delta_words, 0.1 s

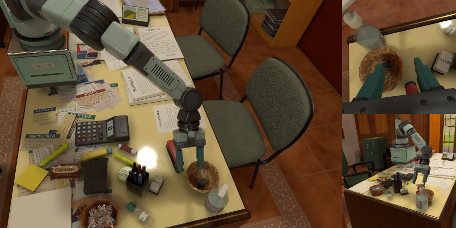R 131 717 353, 13 77 -62, -98 0 -20, 58. Camera 821, 7 78 62, 100 -10 0

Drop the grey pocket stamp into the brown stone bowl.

R left 20 down 2 near 1 tipaway 2 cw 9 tipleft 1 open 3
